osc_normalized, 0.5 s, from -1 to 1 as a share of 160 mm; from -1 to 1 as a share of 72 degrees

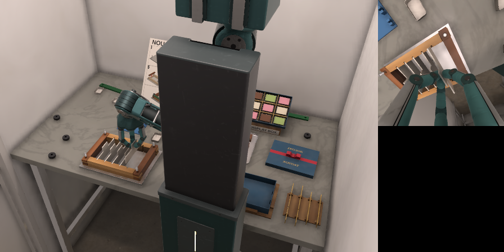R 69 347 103, 0 1 -100, -84 -55 -1, 1, tips 0 -7 153, 10 6 153, -7 4 152. Base. Camera -785 -247 1012, 71 31 -63, 40 -92 0

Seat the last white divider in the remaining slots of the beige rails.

[-0.012, -0.004, -0.044, -0.008, -0.003, 0.005, 1.00, 0.000, 0.000, 0.000, 0.000, 0.000, 0.000, 0.000, 0.000, 0.000, 0.000, 0.000, 0.000]
